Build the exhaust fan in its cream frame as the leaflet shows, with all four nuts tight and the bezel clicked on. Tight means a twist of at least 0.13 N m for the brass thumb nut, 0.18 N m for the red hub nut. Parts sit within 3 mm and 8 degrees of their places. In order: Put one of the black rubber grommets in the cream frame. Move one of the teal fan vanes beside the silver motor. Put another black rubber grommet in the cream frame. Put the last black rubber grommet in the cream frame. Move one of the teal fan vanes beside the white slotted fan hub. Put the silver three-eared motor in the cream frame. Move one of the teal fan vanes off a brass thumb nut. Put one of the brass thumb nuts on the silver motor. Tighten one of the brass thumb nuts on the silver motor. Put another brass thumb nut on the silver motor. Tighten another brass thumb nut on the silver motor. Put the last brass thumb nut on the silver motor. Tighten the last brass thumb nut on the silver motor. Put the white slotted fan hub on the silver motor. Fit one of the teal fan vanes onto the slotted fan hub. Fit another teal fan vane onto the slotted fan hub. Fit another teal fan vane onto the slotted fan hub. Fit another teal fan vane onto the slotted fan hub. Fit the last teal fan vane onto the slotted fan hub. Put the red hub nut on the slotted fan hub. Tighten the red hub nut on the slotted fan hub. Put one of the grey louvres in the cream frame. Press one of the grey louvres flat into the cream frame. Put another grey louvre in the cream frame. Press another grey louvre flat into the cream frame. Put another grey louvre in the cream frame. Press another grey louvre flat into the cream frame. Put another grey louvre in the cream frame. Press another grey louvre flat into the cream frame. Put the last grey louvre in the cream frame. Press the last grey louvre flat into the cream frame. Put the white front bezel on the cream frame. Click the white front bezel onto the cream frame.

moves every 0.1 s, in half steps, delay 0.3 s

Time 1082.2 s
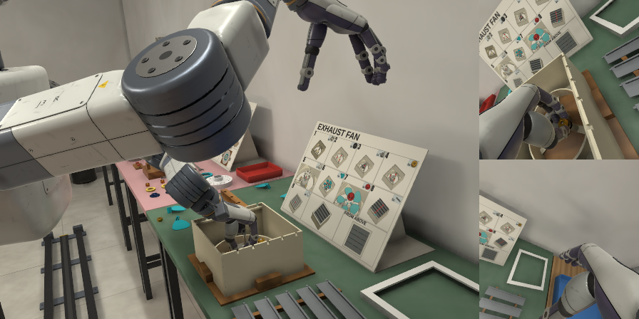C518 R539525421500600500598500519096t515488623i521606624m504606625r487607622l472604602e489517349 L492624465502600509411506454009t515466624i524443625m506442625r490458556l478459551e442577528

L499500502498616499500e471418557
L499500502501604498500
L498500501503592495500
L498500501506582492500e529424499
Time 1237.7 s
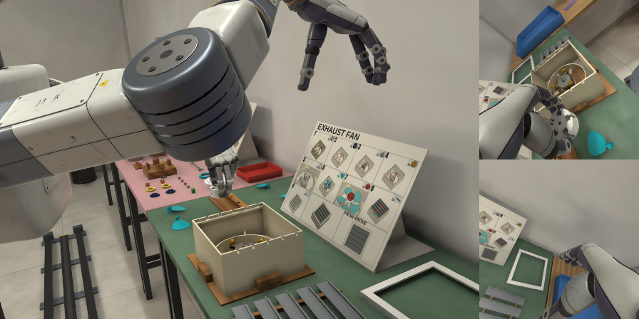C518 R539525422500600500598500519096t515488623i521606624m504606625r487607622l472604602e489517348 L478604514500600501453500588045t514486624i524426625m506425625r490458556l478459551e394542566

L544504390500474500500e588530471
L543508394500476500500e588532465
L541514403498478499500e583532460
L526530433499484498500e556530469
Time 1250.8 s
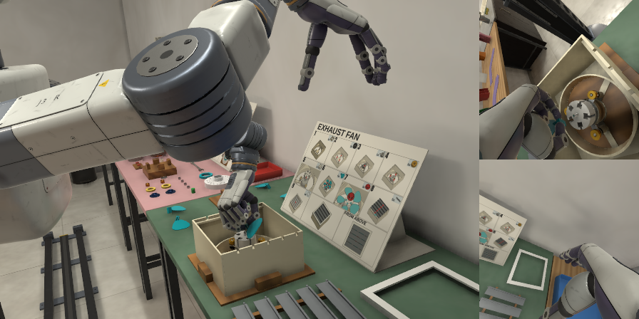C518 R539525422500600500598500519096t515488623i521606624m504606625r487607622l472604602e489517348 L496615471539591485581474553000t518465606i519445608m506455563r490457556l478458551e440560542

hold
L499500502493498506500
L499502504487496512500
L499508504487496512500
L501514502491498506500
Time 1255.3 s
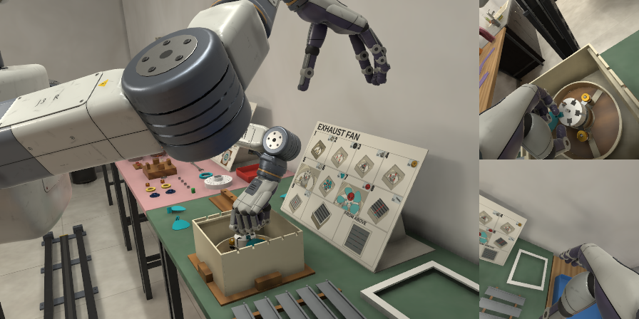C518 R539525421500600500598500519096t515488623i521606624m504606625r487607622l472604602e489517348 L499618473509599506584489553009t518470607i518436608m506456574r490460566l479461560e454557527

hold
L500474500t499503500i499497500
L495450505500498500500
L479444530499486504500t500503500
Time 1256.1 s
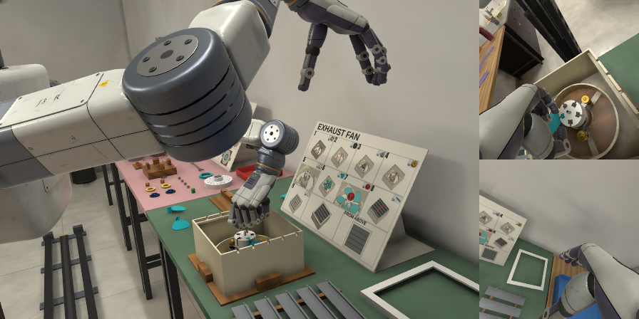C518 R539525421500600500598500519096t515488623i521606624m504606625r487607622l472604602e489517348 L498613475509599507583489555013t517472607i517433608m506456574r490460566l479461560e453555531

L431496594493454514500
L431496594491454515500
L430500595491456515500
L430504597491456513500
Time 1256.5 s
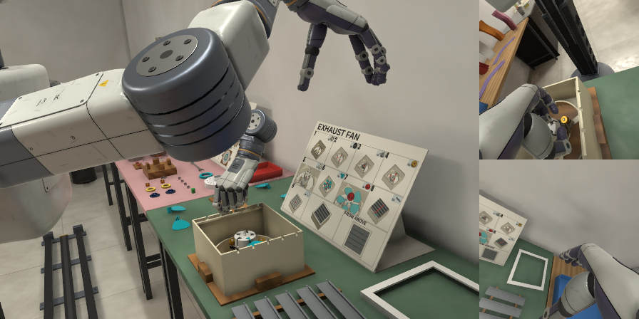C518 R539525422500600500598500519096t515488623i521606624m504606625r487607622l472604602e489517348 L485610492499600505565497576013t517473607i517433608m506456574r490460566l479461560e437553547

L431508599490456511500
L432510596488456509500
L430514597488456509500
L430520597488456509500
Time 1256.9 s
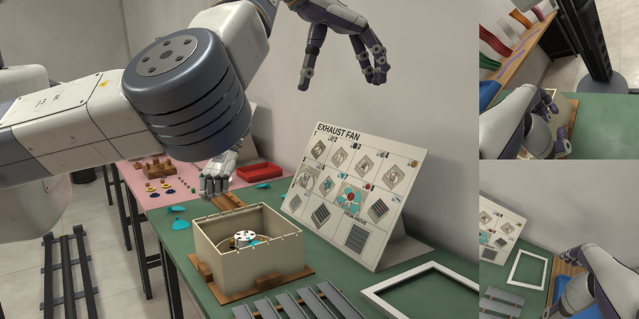C518 R539525421500600500598500519096t515488623i521606624m504606625r487607622l472604602e489517348 L471609511489599497539507592013t517473607i517433608m506456574r490460566l479461560e415551560

L430524597487456507500
L430528595487456507500
L430530595487456505500
L429530593486458504500
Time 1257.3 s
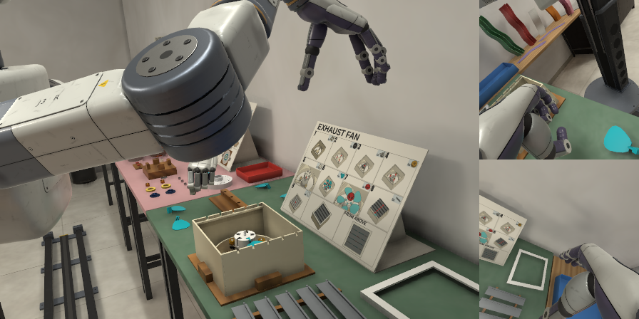C518 R539525421500600500598500519096t515488623i521606624m504606625r487607622l472604602e489517348 L458612529486598485510516598013t517473607i517433608m506456574r490460566l479461560e394546565

L431530594486458504500
L432530590486460504500
L435532585488462501500
L454536562492472500500
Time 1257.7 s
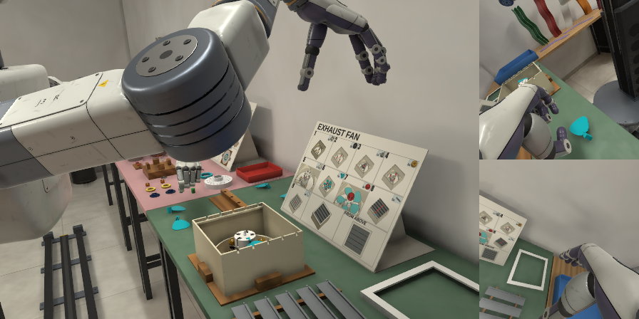C518 R539525422500600500598500519096t515488623i521606624m504606625r487607622l472604602e489517348 L444617547488595472480525595013t517473607i517433608m506456574r490460566l479461560e380539566

L474538534496484499500
L490528511
hold
hold
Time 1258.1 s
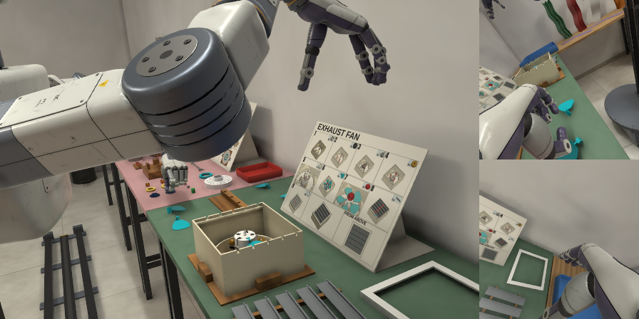C518 R539525422500600500598500519096t515488623i521606624m504606625r487607622l472604602e489517348 L432623562496593462457532584014t517473607i517433608m506456574r490460566l479461560e376538566

hold
hold
L500504500501496502500
L499508498501494502500
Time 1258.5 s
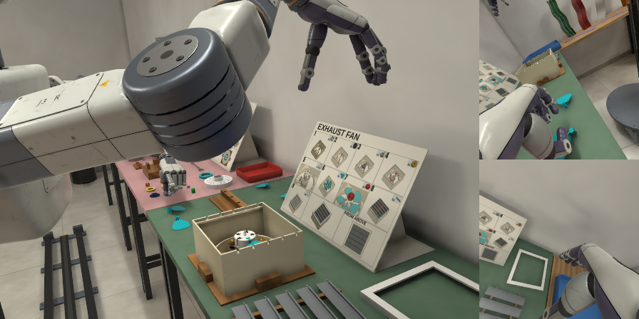C518 R539525421500600500598500519096t515488623i521606624m504606625r487607622l472604602e489517348 L431627564497592461455533583014t517473607i517433608m506456574r490460566l479461560e378540566

L499510496500492500500
L499510496500492500500
L499512496500492500500
L499512496500492500500
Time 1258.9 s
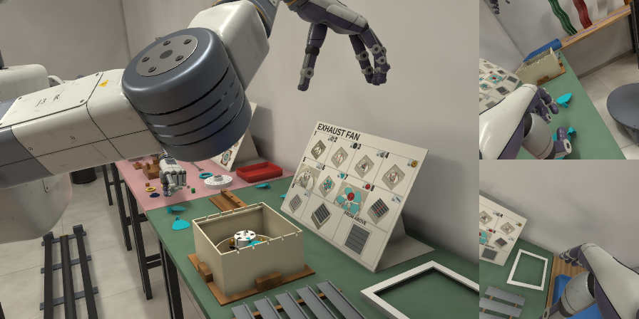C518 R539525422500600500598500519096t515488623i521606624m504606625r487607622l472604602e489517348 L431627564497592462453533582014t517473607i517433608m506456574r490460566l479461560e377539566

L497514497500492500500e496504499
Re502500499 L497522497500494500500e491518496
L497530495500496500500
L498536494
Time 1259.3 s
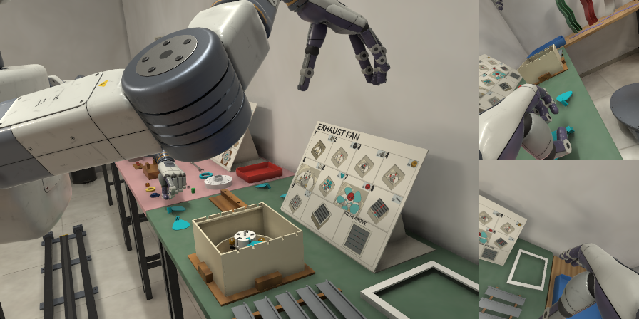C518 R539525422500600500598500519096t515488623i521606624m504606625r487607622l472604602e489517348 L431630563499592461449533579014t517473607i517433608m506456574r490460566l479461560e377539566

L498536492
L501522498
L501516498
L501508498
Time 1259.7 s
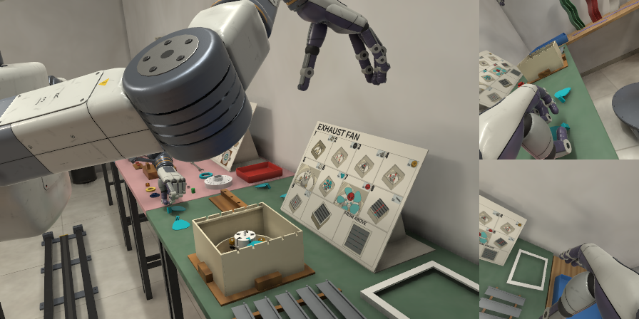C518 R539525421500600500598500519096t515488623i521606624m504606625r487607622l472604602e489517348 L430635562500592461446533578014t517473607i517433608m506456574r490460566l479461560e376543565

hold
hold
Lt500497500i500502500
Lt500495500i501505500
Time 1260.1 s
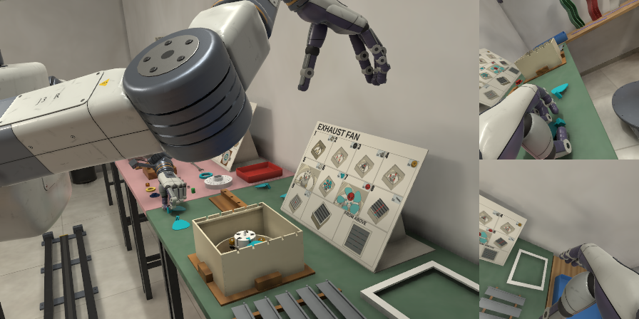C518 R539525421500600500598500519096t515488623i521606624m504606625r487607622l472604602e489517348 L431638561500592461446533578014t517473607i517433608m506456574r490460566l479461560e377546565

hold
Li501505500
Li500505500
Lt500499500i500505500
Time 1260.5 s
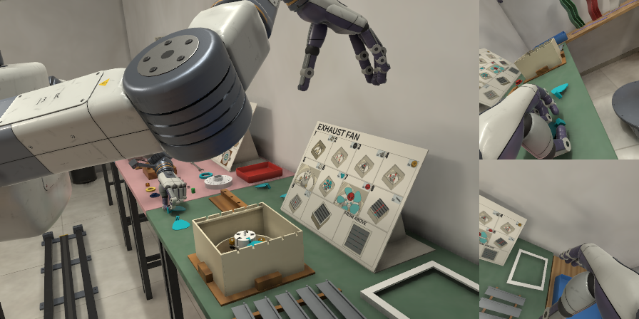C518 R539525422500600500598500519096t515488623i521606624m504606625r487607622l472604602e489517348 L431638561500592461446533578009t517469607i518436608m506456574r490460566l479461560e377546565

Lt500498500i500505500
Lt500497500i501505500
Lt500496500i501505500
Lt500501499i500501499
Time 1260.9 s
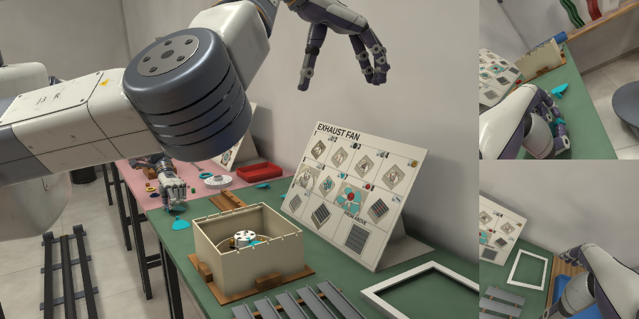C518 R539525422500600500598500519096t515488623i521606624m504606625r487607622l472604602e489517348 L431638561500592461446533578004t517468607i518441608m506456574r490460566l479461560e377546565

Lt500498498i500502498m500500499r500500499l500500499
Lt501496497i501504497m500500497r500500497l500500497
Li501503498
Lt501496498i501504498m500500497r500500497l501500497
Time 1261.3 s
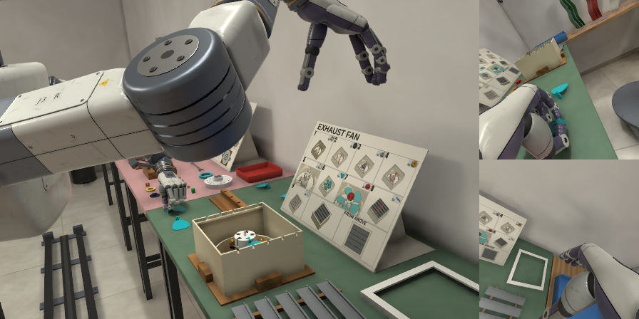C518 R539525421500600500598500519096t515488623i521606624m504606625r487607622l472604602e489517348 L431638561500592461446533578001t517466607i519445608m506456574r490460566l479461560e377546565

Lm500500497r500500497l501499498
Lm500500497l501499498
Lm500500497r500500497l500500498
hold
L500498500m500500497r500499497l500500498
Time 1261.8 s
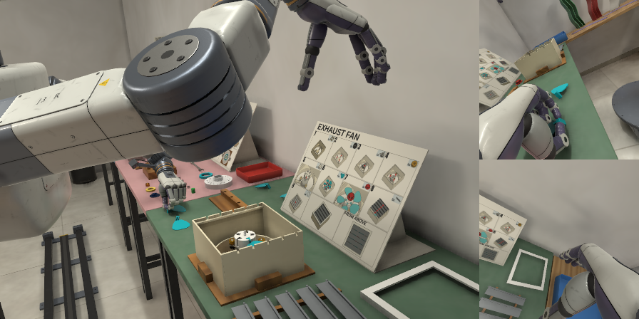C518 R539525422500600500598500519096t515488623i521606624m504606625r487607622l472604602e489517348 L431638561500592461446533578000t518465606i519445607m507456570r490460562l479460556e377546565

L500490500
L503478495m500500497r500499498l500499498
L512468482501502498500
L526460464503504495500m500499498r499499499
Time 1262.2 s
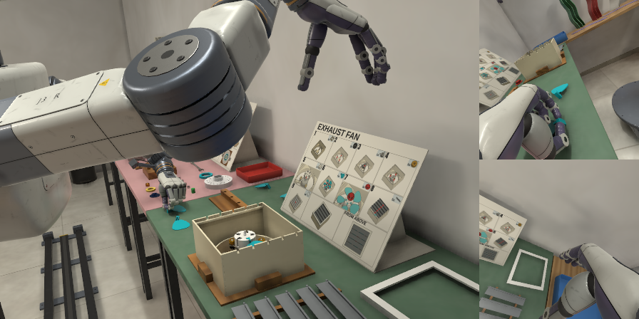C518 R539525422500600500598500519096t515488623i521606624m504606625r487607622l472604602e489517348 L431638561500592461446533578000t518465606i519445607m507456566r490459558l479460553e377546565

L544454445506508492500
L556448430508510490500m500499499r499499499l500499499
L560446422507510488500
L562446420507510488500
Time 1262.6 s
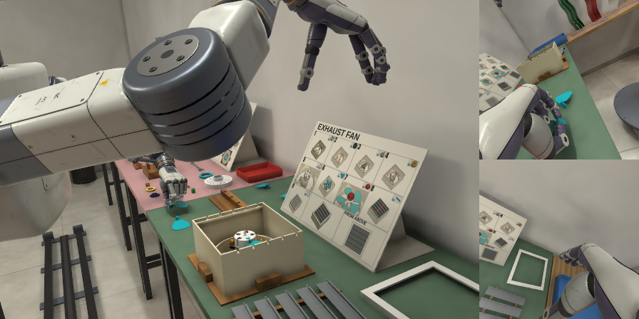C518 R539525422500600500598500519096t515488623i521606624m504606625r487607622l472604602e489517348 L434632557502593463448533579000t518465606i519445607m507456564r490458557l479459552e376541565

L562446422507510488500
L564446419507510488500
L564450419507510488500
L563456417507510486500
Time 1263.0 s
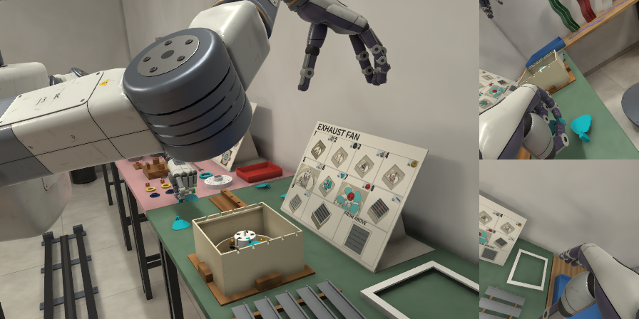C518 R539525421500600500598500519096t515488623i521606624m504606625r487607622l472604602e489517348 L446621542506595468457531585000t518465606i519445607m507455563r490458556l478458551e375534566

L567462416507512486500
L567468415507512486500
L568474412505512486500
L568478412504510484500
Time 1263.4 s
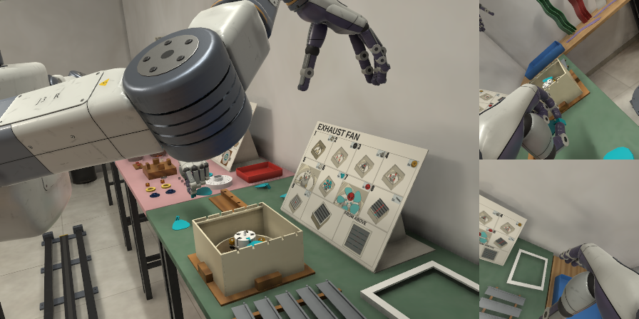C518 R539525421500600500598500519096t515488623i521606624m504606625r487607622l472604602e489517348 L459612526512595472466530589000t518465606i519445607m507455563r490458556l478458551e376535566

L570484412506510484500
L570492412506512484500
L570498410504512484500e577568478
L570502410504512484500
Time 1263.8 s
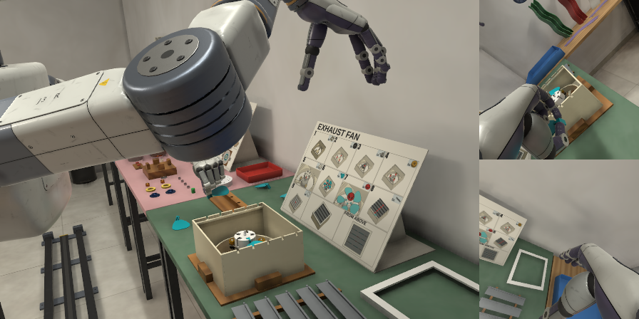C518 R539525422500600500598500519096t515488623i521606624m504606625r487607622l472604602e489517348 L472607509519595475476529593000t518465606i519445607m507455563r490458556l478458551e383548565

L568504412504512484500
L566508413504512484500
L563518417504510484500
L552528431503508487500
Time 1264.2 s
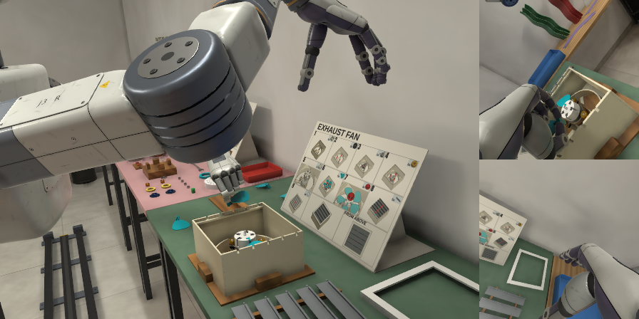C518 R539525422500600500598500519096t515488623i521606624m504606625r487607622l472604602e489517349 L486607492526594477486528595000t518465606i519445607m507455563r490458556l478458551e398562561

L533540458502506491500
L512540484
L499528498
hold
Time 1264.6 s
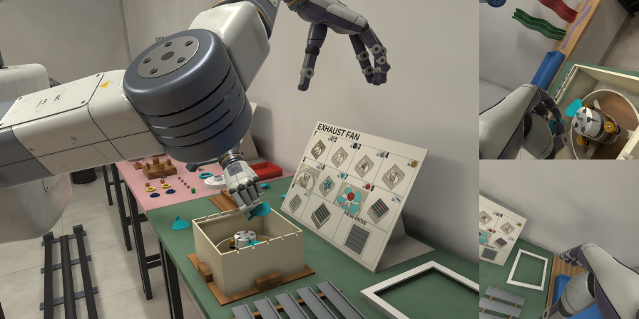C518 R539525421500600500598500519096t515488623i521606624m504606625r487607622l472604602e489517349 L498611477533591477496526596000t518465606i519445607m507455563r490458556l478458551e413572552

hold
hold
L500506500493502498500
L500512500487506497500e495510497
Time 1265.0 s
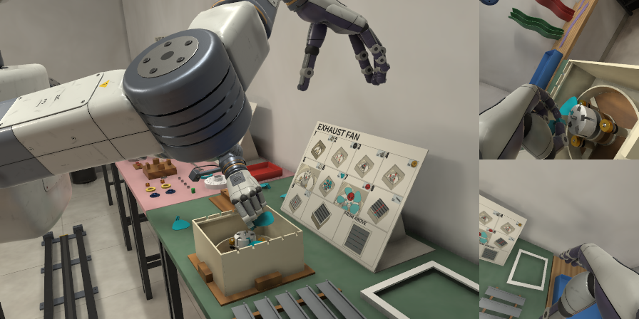C518 R539525422500600500598500519096t515488623i521606624m504606625r487607622l472604602e489517349 L499615476534591477497526597000t518465606i519445607m507455563r490458556l478458551e414575550

L500514500
L500510500
L500506500
L498506501
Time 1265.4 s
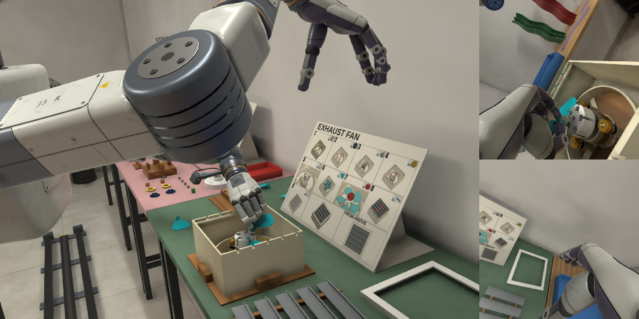C518 R539525421500600500598500519096t515488623i521606624m504606625r487607622l472604602e489517349 L499617476534589471499531595000t518465606i519445607m507455563r490458556l478458551e413576550

L498504501
L497504503
L497504503
L497504503501500502500
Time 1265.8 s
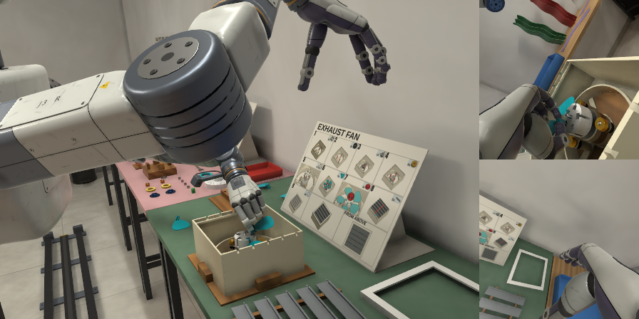C518 R539525421500600500598500519096t515488623i521606624m504606625r487607622l472604602e489517349 L499618476534589471499531595000t518465606i519445607m507455563r490458556l478458551e413577549

L500502500508498516500
L505504497518494530500
L509504494525494539500
L509506494526494537500t501496499i500505498r500499500
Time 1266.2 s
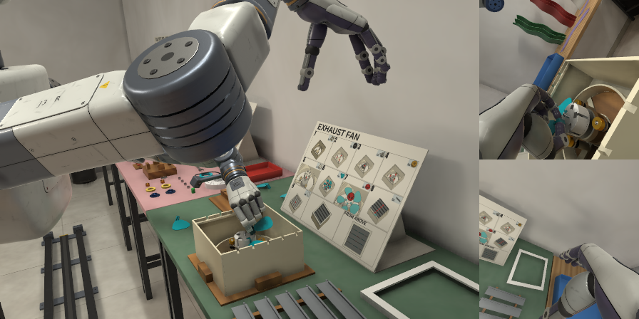C518 R539525422500600500598500519096t515488623i521606624m504606625r487607622l472604602e489517349 L498619476533590471499531595000t518465606i519445607m507455563r490458556l478458551e412577549

L507506496523496533500
L505506497519498526500
L503502497512500515500
hold
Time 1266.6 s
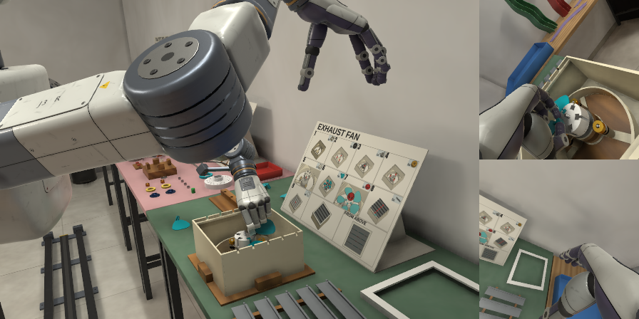C518 R539525421500600500598500519096t515488623i521606624m504606625r487607622l472604602e489517349 L499620476511598487490514598000t518465606i519445608m507455563r490457556l478458551e422574547

hold
hold
Lt501498499i501502499
Lt501500500i500501500
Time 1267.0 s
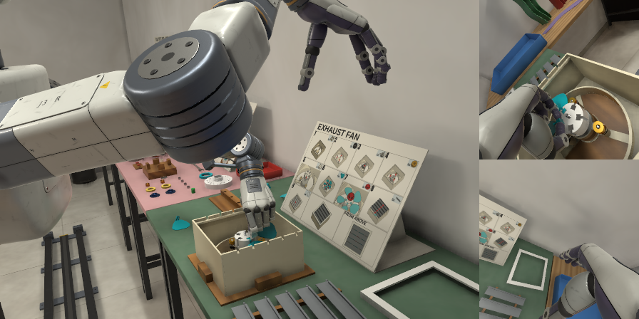C518 R539525421500600500598500519096t515488623i521606624m504606625r487607622l472604602e489517349 L499620476502600494488506599000t518465606i519445608m507455563r490457556l478458551e429572544

Lt500502500i500498500
Lt499505500i499496500
Lt499507500i499491499m500501503r500501502l500501501
Lt500504500m500501507r500502504l500500503
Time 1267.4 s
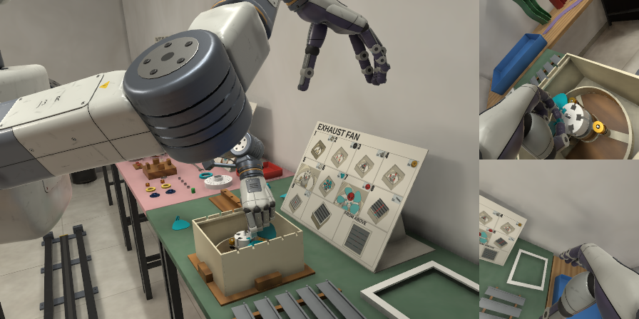C518 R539525422500600500598500519096t515488623i521606624m504606625r487607622l472604602e489517349 L499620476502600494488506599001t518466607i519445608m507455563r490457556l478458551e429572544

Lt500499500i499495500m500502507r500501503l500501503
Lt500498500i500499500m500500506r500501506l501502506
Lm500500505
Lr500501505l500500503
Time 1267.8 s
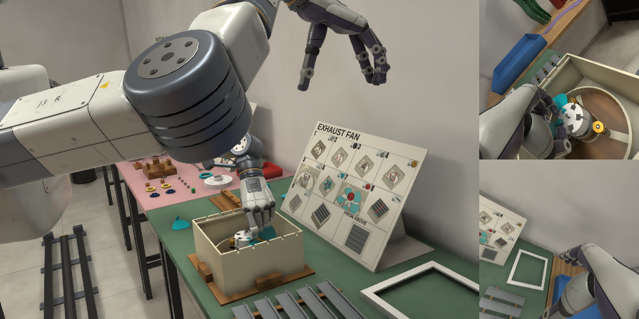C518 R539525422500600500598500519096t515488623i521606624m504606625r487607622l472604602e489517349 L499620476502600494488506599011t518472606i518436607m507456568r490459559l478459553e429572544

L501494502r500500502l500500502
L499482504504500501500r500500502
L501476510511500503500
L500480516522500505500
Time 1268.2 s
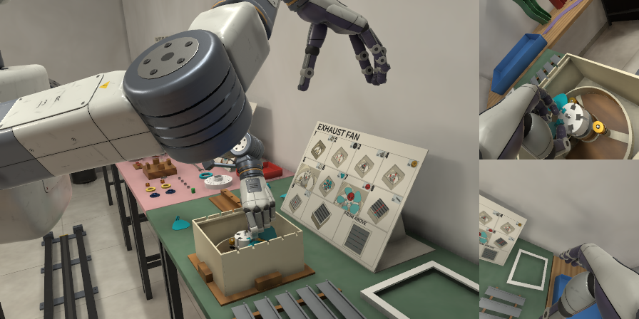C518 R539525422500600500598500519096t515488623i521606624m504606625r487607622l472604602e489517349 L499620476502600494488506599009t518470606i518436607m507457574r490460565l478460558e429572544

L498492517524500504500
L498504515521500503500
L498514509513500503500
L497518505
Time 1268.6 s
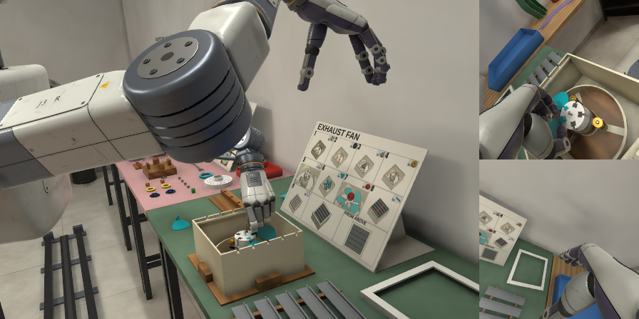C518 R539525422500600500598500519096t515488623i521606624m504606625r487607622l472604602e489517349 L499617478500600504488497599009t518470606i518436607m507457574r490460566l478461559e430569545

L498516501
L498510501
hold
hold
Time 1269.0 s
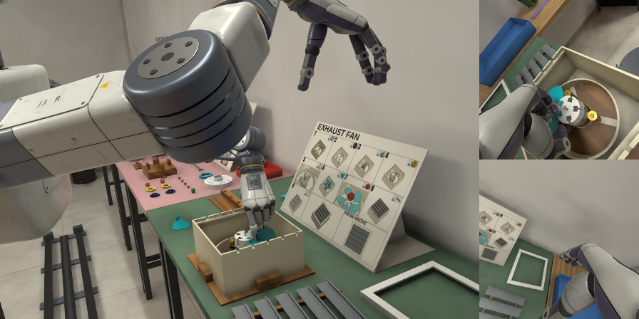C518 R539525421500600500598500519096t515488623i521606624m504606625r487607622l472604602e489517349 L498619480499599511488489599009t518470606i518436607m507457574r490460566l478461559e432568545

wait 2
L504478507500494500500t500503500i500497500
L509456520498486501500
L520450553492466500500
L530462583488448501500e458474538
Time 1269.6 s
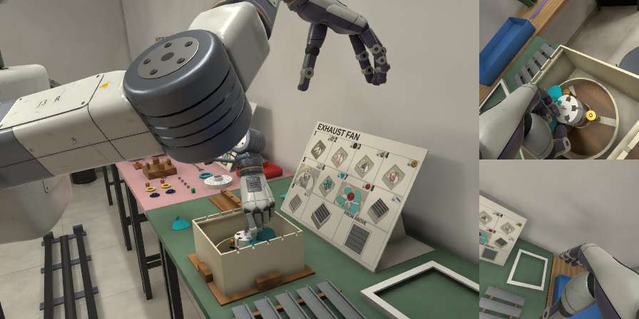C518 R539525422500600500598500519096t515488623i521606624m504606625r487607622l472604602e489517349 L498620480499599511488489599009t518470606i518436607m507457574r490460566l478461559e432568544

L537468604484434502500e449472542
L541470609484430500500
L541470611483428496500
L538472608484430494500
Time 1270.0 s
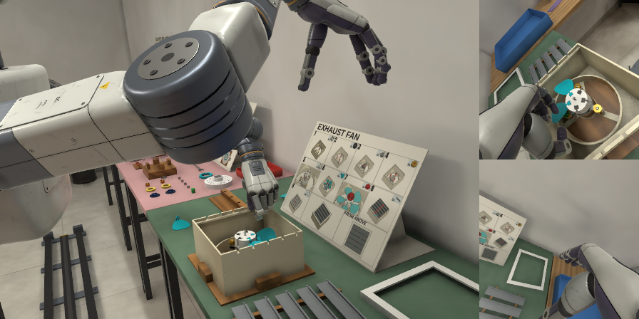C518 R539525421500600500598500519096t515488623i521606624m504606625r487607622l472604602e489517349 L501612489496600506468493595013t518473606i518433608m507456574r490460566l478461559e427565549

L538474608486430493500
L538480608485430491500
L539482612487428489500
L537488610489428488500
